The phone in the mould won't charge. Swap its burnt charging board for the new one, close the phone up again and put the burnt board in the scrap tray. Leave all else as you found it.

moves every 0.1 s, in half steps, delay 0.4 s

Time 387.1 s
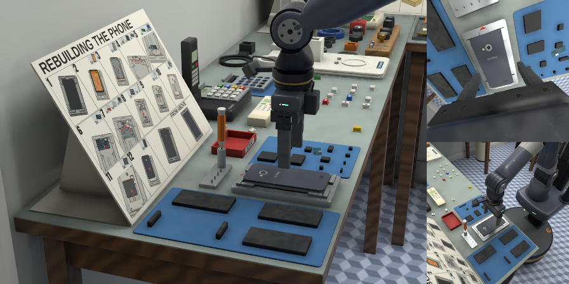C524 R533627511501600501536499593083e600519491

hold
hold
hold
hold
hold
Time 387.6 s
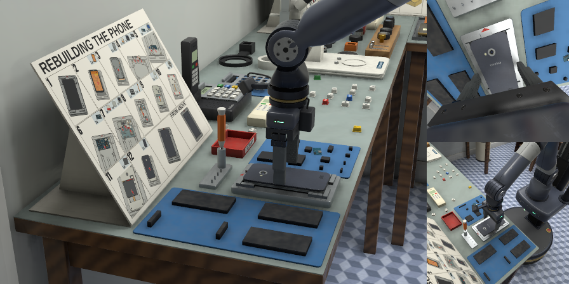C524 R532633511500600500536500593081e595521492

hold
R502498502
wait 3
R504504499
R505510497
R504510497
R502508498
R502506500
R502504500
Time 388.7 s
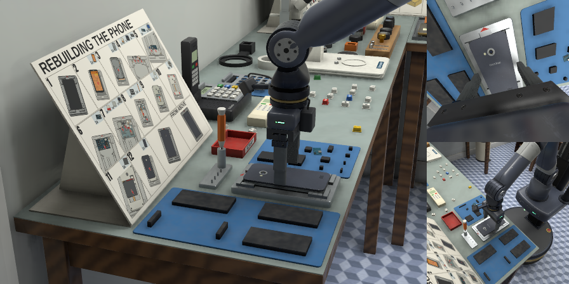C524 R532634511500600500536500593081e595521492

hold
hold
R500500500500502500494
hold
R502500502500500500494
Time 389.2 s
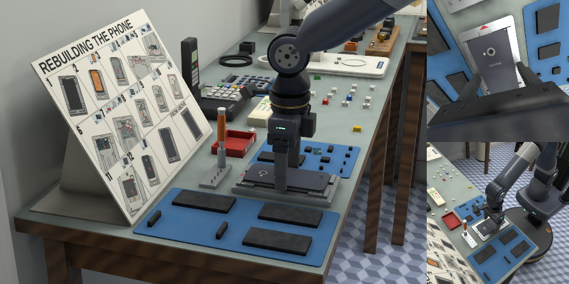C524 R532636510500600500536500593081e594522492

R502498502
R502498500500500500494
hold
R500498500500498500494
R502498500500494500500
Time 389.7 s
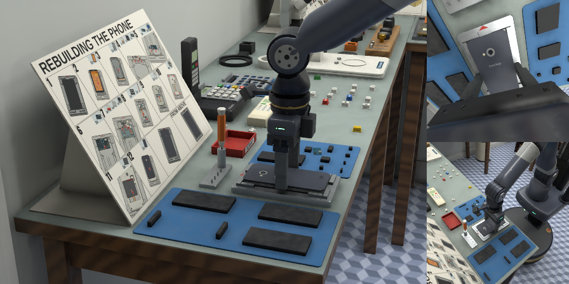C524 R532636510500600500536500593072e594522492

R502498500498490502500
R502496500
R502494500500492500500
hold
R502492500
R502492500
R502492500500496500500
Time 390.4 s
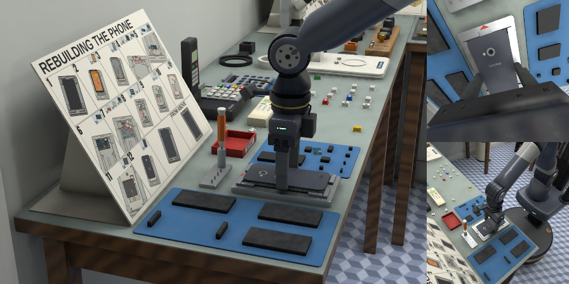C524 R532636510500600500534500594072e594522492

R502494500500500500500
R500496500500506500500
R500496500500506500500
R502496502500504500500
hold
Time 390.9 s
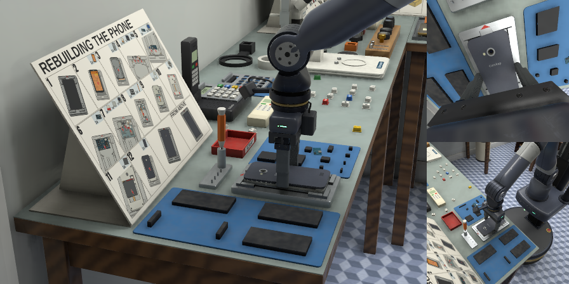C524 R533635511500600500532500595072e595522492

hold
hold
R491486496
R478474490
R449480481
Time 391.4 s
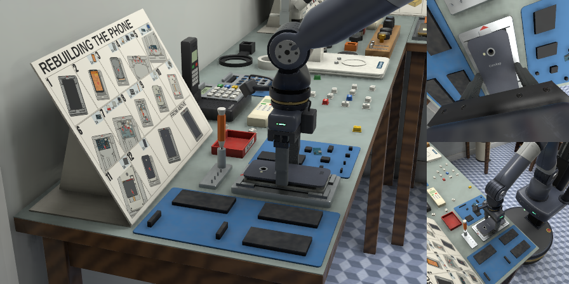C524 R533634511500600500535500593072e595521492

R425494472
R414500466
R414500468498500502500
R415500470
R418502469
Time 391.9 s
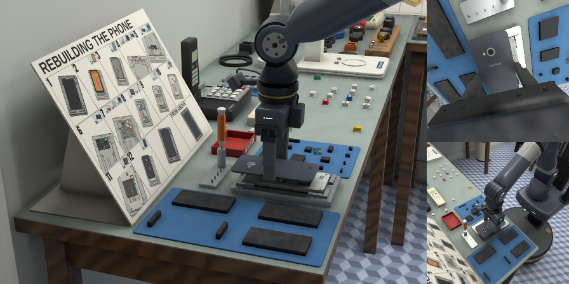C524 R525630507501600500535499593072e593522491

R431508473
R447514480
R469520488
R487522494
R498514498
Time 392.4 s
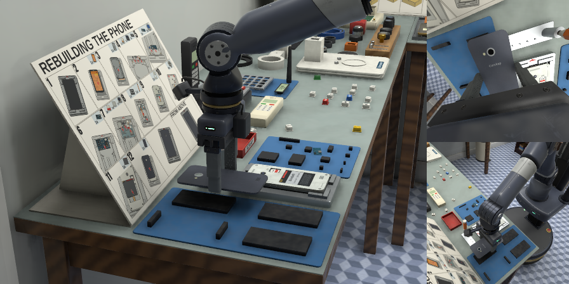C524 R501631499500600500536500593072e577533488

hold
hold
hold
R503504504
R503510505
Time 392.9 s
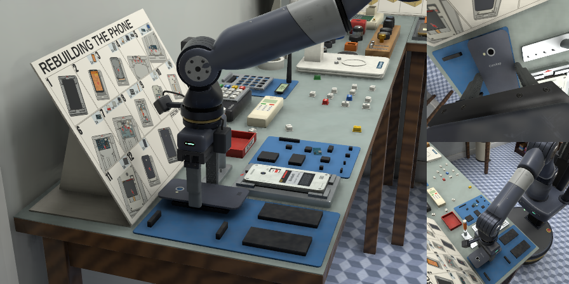C524 R495636496500600500536500593072e570539487

R503512505
R502510502
R502506502
R502504502500498500514
R502502502500498500510
hold
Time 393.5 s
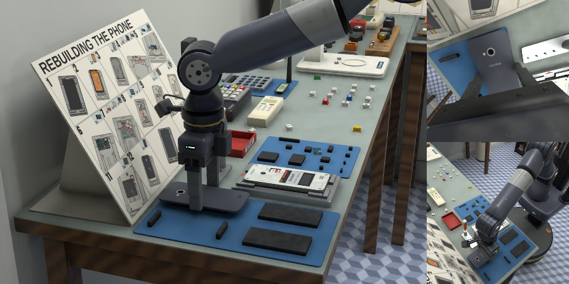C524 R495638497500600500536500593072e570540488

hold
hold
hold
R502496500
hold
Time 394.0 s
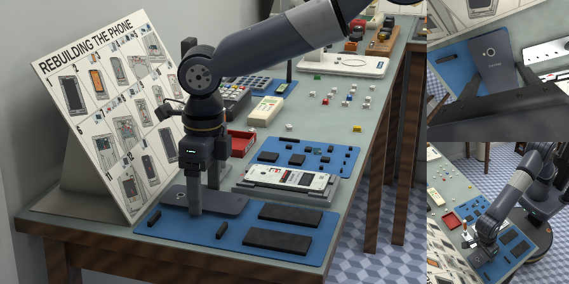C524 R495639497500600500535500594082e569540488

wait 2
R502476500
R502454500500504500494
R504448509500522500500
R507458523500544500494
R509470535500566500494
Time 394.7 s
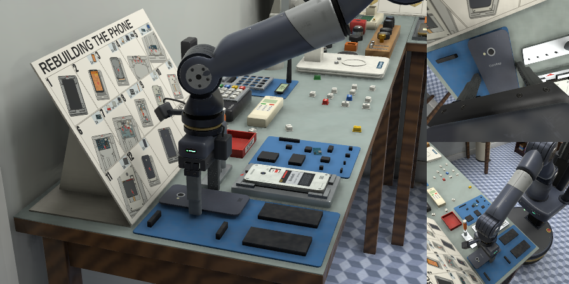C524 R496639497500600500535500594082e569540488

R510480539500580500500
R510486541500584500494
R510486543500586500494
R510486543500586500494
R509484543500584500494
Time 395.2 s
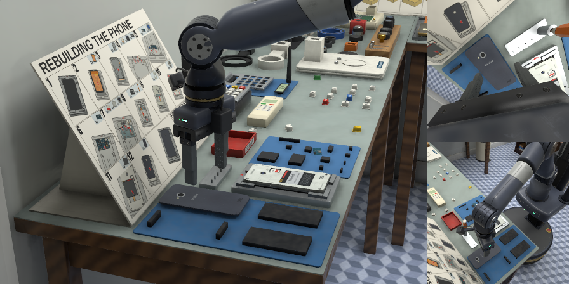C524 R497628502500600500567500574070e573536489

R510484541500586500494
R512488540500582500494
R513490544500560500494
R516494548500534500494
R517498546502514500494
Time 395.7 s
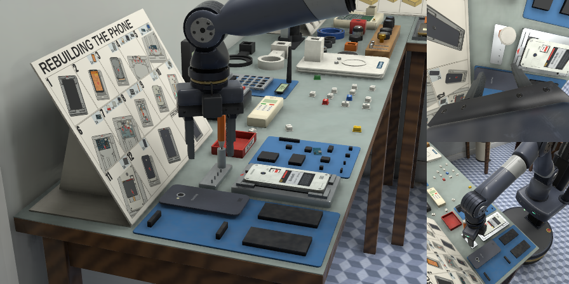C524 R498624514500600500600500503054e575536494

R518498539502504500494
R516498531500500500494
R513498526500500500494
hold
R503498505
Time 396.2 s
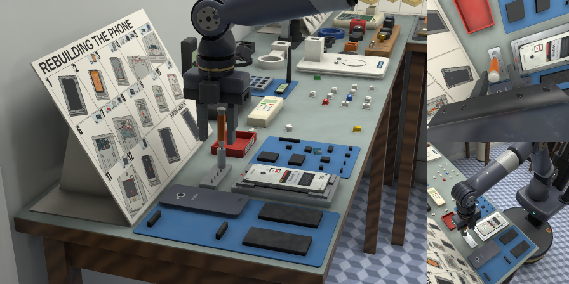C524 R502623525500600500593500464040e577535499

hold
R502500500
hold
R502498500
R500496500
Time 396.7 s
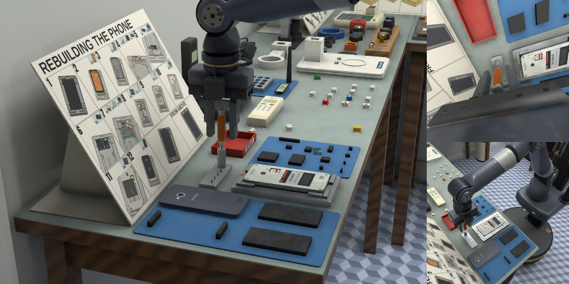C524 R504623530500600500593500464034e578535502

hold
hold
R502498500500500502466
hold
hold
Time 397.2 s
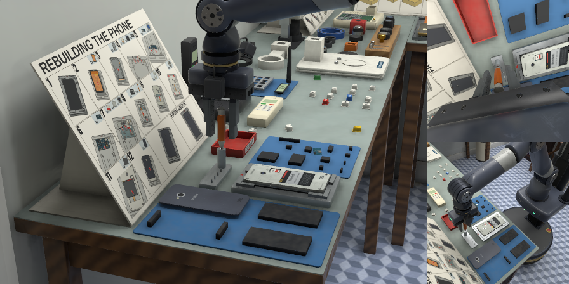C524 R504623530500600500593500464034e578535502

hold
hold
hold
hold
hold
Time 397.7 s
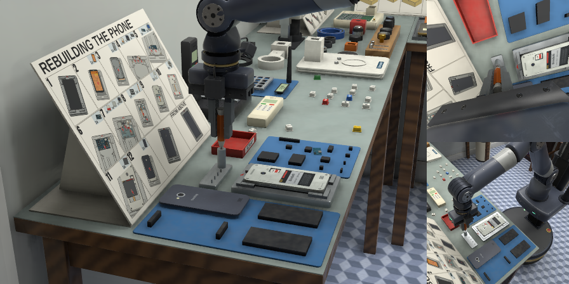C524 R504623530500600500593500464014e578535501

R502478500
R502456500
R504440499
R509438496500508500500
R520456490500546500500
R534480485500584498500
R541496482498600498500
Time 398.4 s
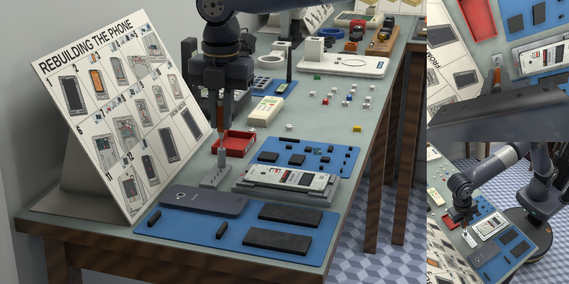C524 R504617530500600500593500464013e579534501

R543500481500604500500
R542504484500606500500
R538508484500600500500
R532520488500578500500
R528530488500552500500
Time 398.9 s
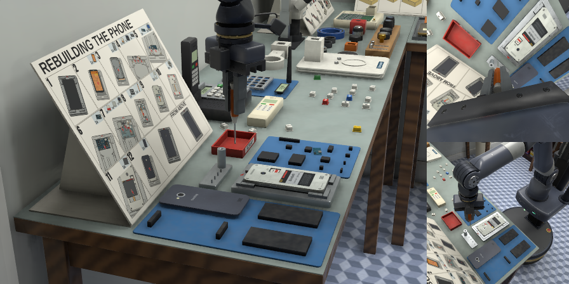C524 R511610526500600500554500416013e586528498

R517534495500526500500
R508528498
R502516500
hold
R502498500
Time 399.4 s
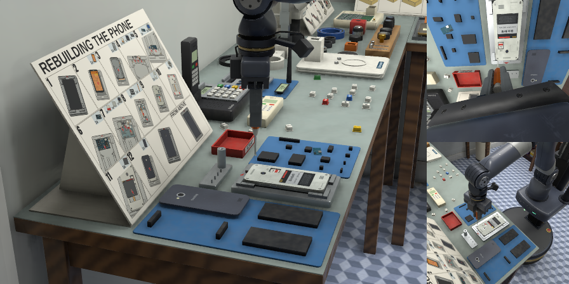C524 R519615523500600500486500401013e592523496

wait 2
R502500502500502500500
R503502504
R503504504
R502504502
R502504500
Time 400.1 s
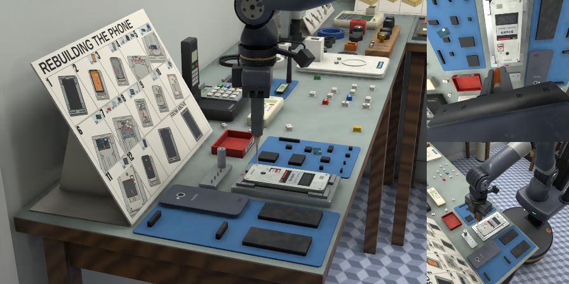C524 R520618523500600500485500401013e592524496

R502504500
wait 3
R500506500500492500500
R500506500500452500500
R500506500500412500500
R502506500500392500500
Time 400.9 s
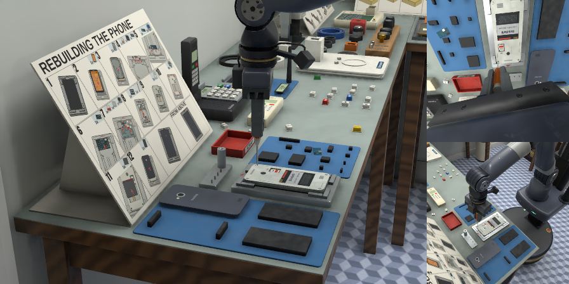C524 R520619523500600500484500401013e591524496

R502506500500388500500
R502504500500388500500
R502504502500388500500
R502504502500388498500
R502504500500388498500
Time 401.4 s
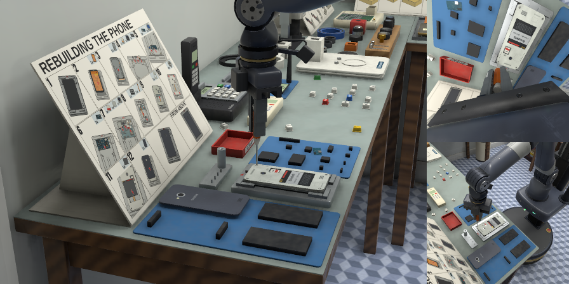C524 R520619523500600500538500408013e591524496

R502504500500386500500
R502504500500388500500
R502504500500388498500
R502504500502388498500
R504504501502388500500
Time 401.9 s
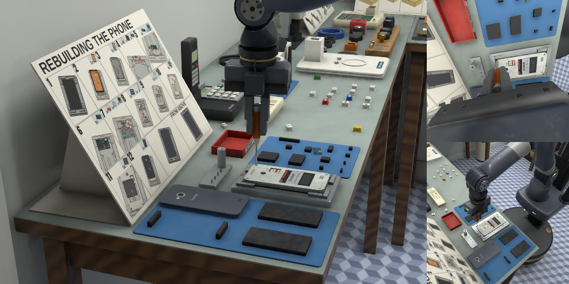C524 R519619523500600500599500487013e591524496

R504504501500390500500
R504504501500386498500
R502504500502388498500
R502504500502388500500
R502504502502388500500
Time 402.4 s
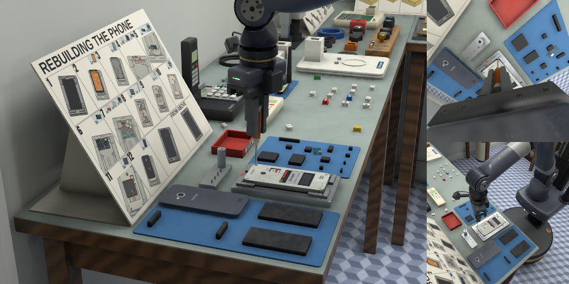C524 R519619523499600500561500579013e591524496

R502504502500390500500
R502504502502386500500
R504504501502386500500
R504504501502388500500
R502504502502388500500
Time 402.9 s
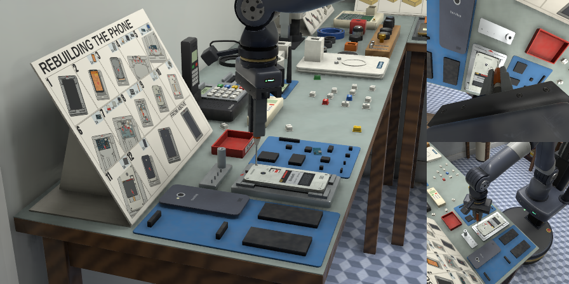C524 R520619523499600500463500593013e591524496

R502504502502388500500
R502504502502388500500
R502506502502388500500
R502504502502388500500
R502504502502396500500
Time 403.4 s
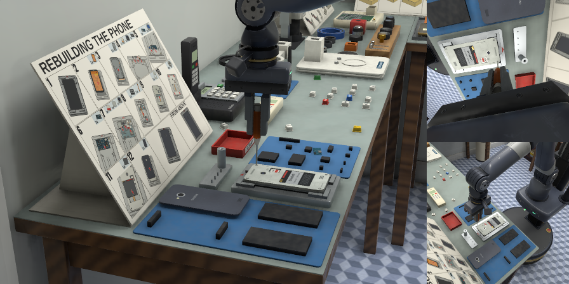C524 R520619523499600500401499514013e592524496

R502504502500434500500
hold
hold
hold
R502498502
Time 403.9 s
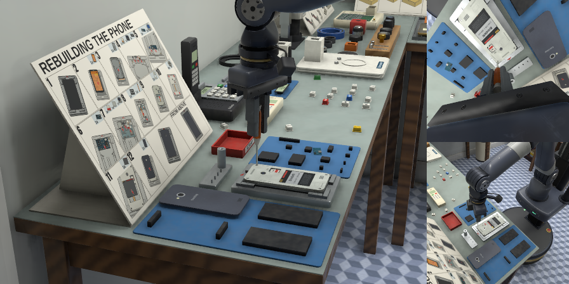C524 R520619523499600500436499423013e592524496

R500494502502508500500
R500494502502546500500
R502496500500586500500
R502498500500608500500
R502498502500610500500
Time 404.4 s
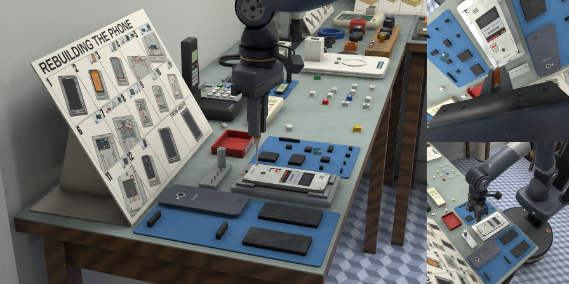C524 R520619523499600499445499416013e592524496

R502498500500610500500
R502498500498610500500
R502498500498610500500
R502498500500612500500
R502498500500612500500
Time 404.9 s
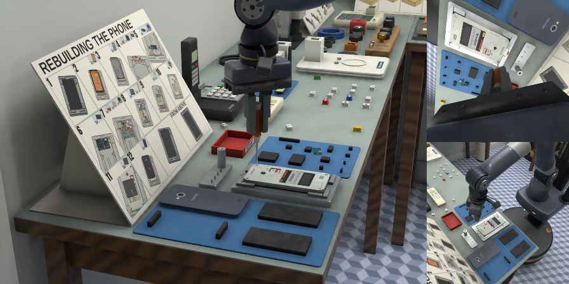C524 R520618524500600500403500476013e592524496

R502500500500612500500
R502500500500610500500
R502498500500610500500
R502498500500612500500
R500498500500612500500
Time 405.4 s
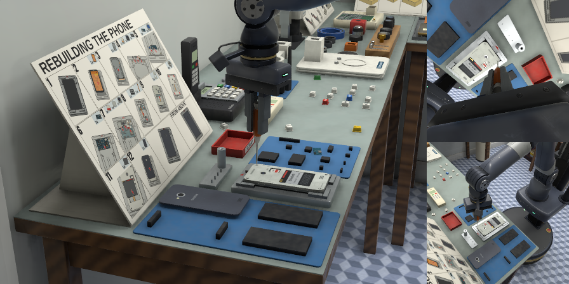C524 R520618523500600500431500572013e592524496

R500498500498612500500
R502498500498610500500
R502498500500612500500
R502498500500612500500
R500498500500610500500
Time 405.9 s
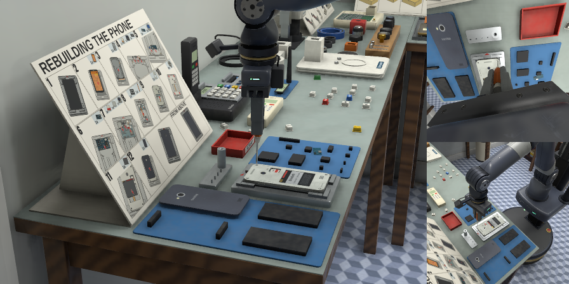C524 R520618523500600500528500596013e592524496

R500498500500612500500
R500500500500612500500
R500500500500610502500
R500500500500612500500
R502498500500610500500
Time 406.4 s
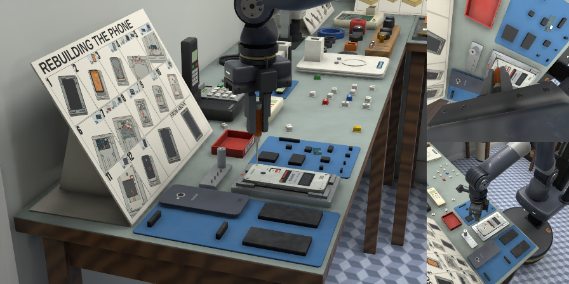C524 R520618523500600500597500524013e592524496

R502498502500610500500
R502498502500610500500
R502500502500612500500
R502500500500604500500
R500504500500566500500
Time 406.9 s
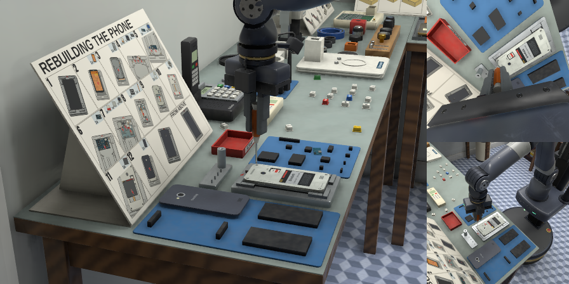C524 R519618523500600500569500428013e591524496

R500510500500516500500
R502508500500456500500
R504504499500412500500
R502504500500390500500
R502504502500388500500
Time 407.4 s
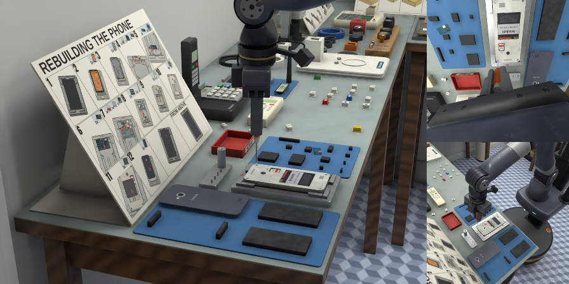C524 R519618523500600500486500401013e591524496

R504504501502388500500
R504504501502386500500
R504504501502386500500
R504504501502386500500
R504504501502388500500
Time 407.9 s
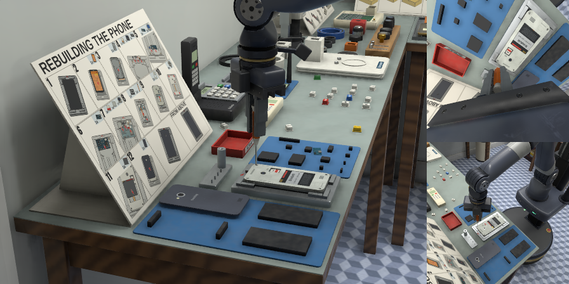C524 R519619523500600499556500417013e591524496

R502504502502388498500
R502504502502388498500
R503504504500386500500
R505504503500386500500
R502504502502386500500
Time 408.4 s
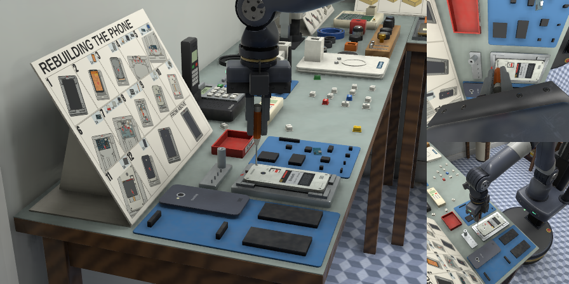C524 R520619523499600500600501508013e592524496

R502504502502386500500
R502504502502386500500
R502504502502388500500
R502504502502386500500
R502504502502386500500
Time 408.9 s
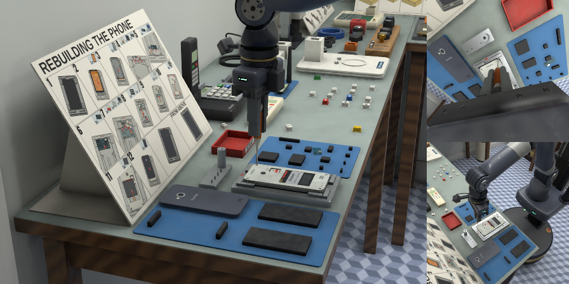C524 R520619523499600500544501590013e592524496

R502504502500388500500
R500504502500388500500
R500504502502388500500
R500504502502384502500
R500504502500384502500
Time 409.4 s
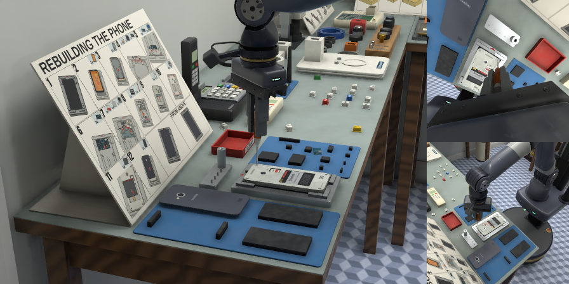C524 R520619523500600500444500583013e591524496

R500504502500386500500
R502504502502388500500
R502504502500388502500
R502504502500394500500
R502504500502432500500
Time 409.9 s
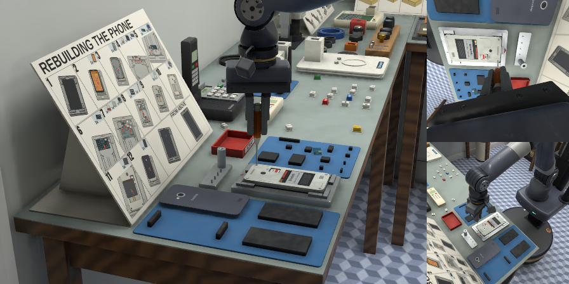C524 R520619523500600500400500492013e591524496

R502504500502474500500
hold
hold
R502498502
R502494502500506500500
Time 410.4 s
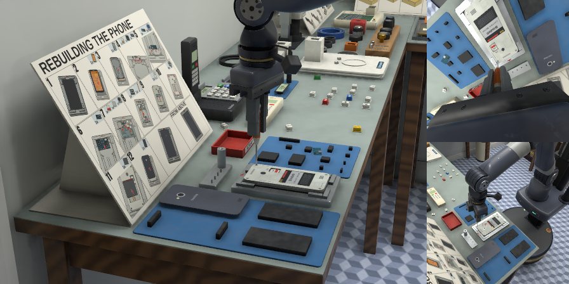C524 R519619523500600500444500417013e591524496

R502492502500546500500
R502494500500588500500
R502498500500606500500
R502500500500610500500
R502500500500610500500
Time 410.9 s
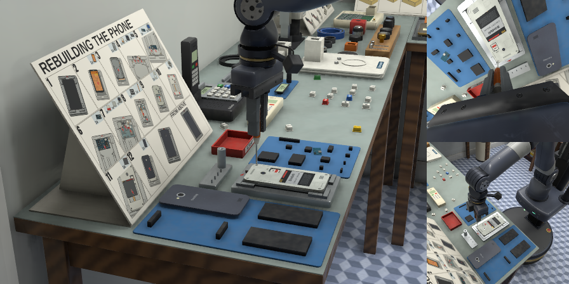C524 R520618524500600500444500417013e591524496

R500498500500612500500
R500498500500612500500
R502500500500612500500
R502500500500610500500
R502498500500610502500
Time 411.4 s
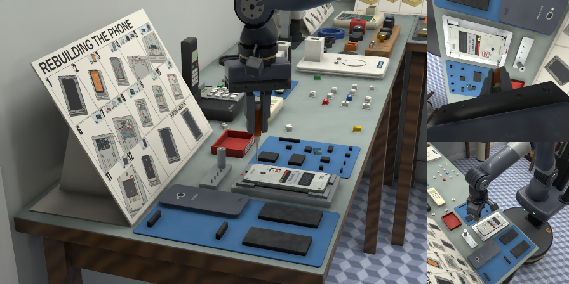C524 R520618523500600500400500497013e592524496

R502498500500612502500
R502498500498610500500
R502498500498610500500
R502498500500612500500
R502498500500612500500
